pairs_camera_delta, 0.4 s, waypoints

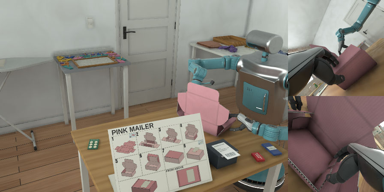R 309 70 1625, 3 90 44, -59 38 -72, 55, tips 15 11 124, 21 84 125, 4 79 124. L 475 160 1440, -61 38 70, 45 89 -9, 40, tips 15 -19 124, 21 -74 125, 4 -74 125. Base. Camera 801, 1 -91 -41

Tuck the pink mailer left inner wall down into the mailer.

R: position x=+0 y=+7 z=+4 rotation rx=+0.4 ry=+0.2 rz=-0.4 grip=+4 thumb thumb_x=+0 thumb_y=-1 thumb_z=+0 index index_x=+0 index_y=+0 index_z=+0 middle middle_x=+0 middle_y=+5 middle_z=+1 | L: position x=-18 y=-8 z=+13 rotation rx=-0.8 ry=-0.5 rz=-0.1 grip=+1 thumb thumb_x=+0 thumb_y=+0 thumb_z=+0 index index_x=-1 index_y=+1 index_z=+0 middle middle_x=+0 middle_y=+0 middle_z=+0 | base forward=+0 left=+0 turn_left=+0.0
